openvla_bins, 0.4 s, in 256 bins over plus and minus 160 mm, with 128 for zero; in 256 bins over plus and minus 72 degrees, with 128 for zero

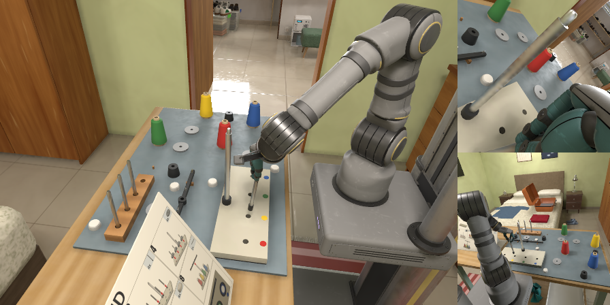R 66 54 740, -3 80 60, -12 -59 80, 0, tips 12 30 104, 18 37 104, 3 45 105. Base. Camera 662, 3 -81 -59

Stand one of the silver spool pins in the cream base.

128 131 131 128 129 129 0 128 126 129 127 129 129 128 129 129 128 128 128
